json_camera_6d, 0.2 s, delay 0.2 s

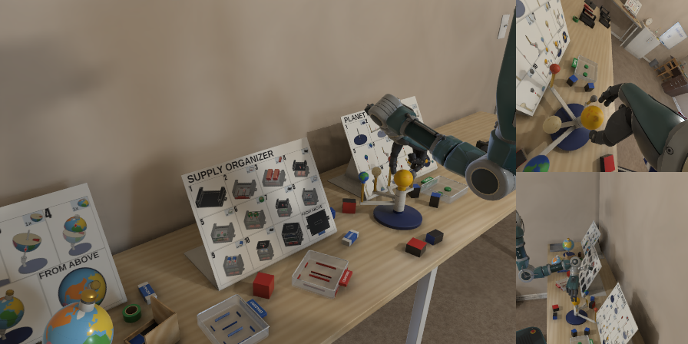R 442 -12 1222, 1 90 44, 95 -15 28, 60, tips 15 9 124, 24 84 125, 6 85 125, -10 40 66, -21 39 59. Base. Camera 709, -2 -90 -44
{"arm": {"position": [0.442, -0.012, 1.222], "rotation": [-0.322, -0.415, 0.851, 0.947, -0.154, 0.283], "gripper": 0.060, "thumb": [0.015, 0.009, 0.124], "index": [0.024, 0.084, 0.125], "middle": [0.006, 0.085, 0.125], "ring": [-0.010, 0.040, 0.066], "little": [-0.021, 0.039, 0.059]}, "base": [0.000, 0.000, 0.000]}

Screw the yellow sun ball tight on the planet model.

{"arm": {"position": [0.446, -0.035, 1.190], "rotation": [-0.575, -0.352, 0.738, 0.818, -0.262, 0.512], "gripper": 0.060, "thumb": [0.014, 0.009, 0.124], "index": [0.024, 0.085, 0.125], "middle": [0.006, 0.084, 0.125], "ring": [-0.010, 0.040, 0.066], "little": [-0.021, 0.039, 0.059]}, "base": [0.000, 0.000, 0.000]}
